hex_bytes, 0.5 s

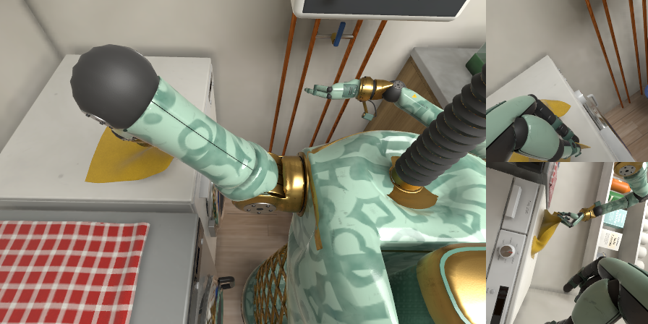R 215 490 581, -63 42 65, -77 -38 -51, 28, tips 13 11 104, 13 68 106, 5 37 62. L -144 503 375, 21 97 -9, 6 -10 -99, 0, tips 10 -34 105, 14 -42 105, 5 -38 53. Camera 1439, 2 83 56, 100 -2 0

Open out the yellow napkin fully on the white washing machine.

8028067F6800800800A4F80080080080080080080080080090790DA885CB72B687FFF800800800800800800800800800
